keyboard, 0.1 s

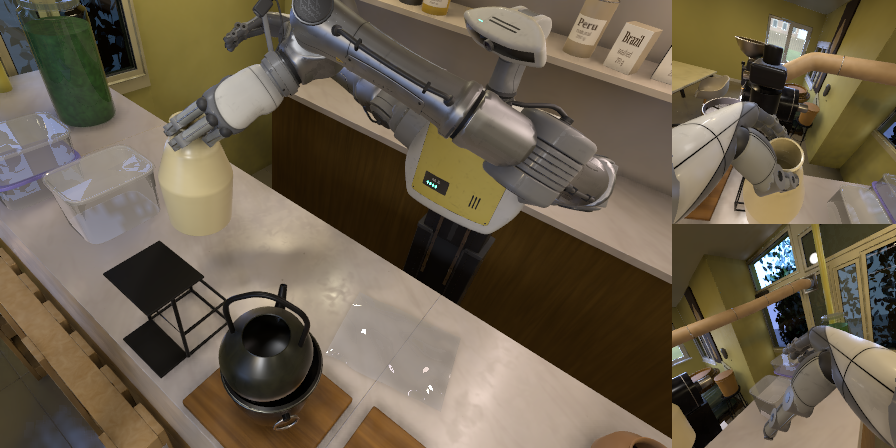R -145 347 895, -47 53 -70, -88 -29 37, 104, tips 9 -10 133, 25 112 135, 7 113 135, -11 113 131. L -189 328 544, -70 67 25, 33 0 94, 48, tips 13 -17 134, 26 -80 135, 7 -82 135, -11 -47 60. Camera 734, 7 68 73, 99 -11 0

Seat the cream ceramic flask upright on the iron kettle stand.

L> a8 r5 s20 x15 thumb 0 0 1
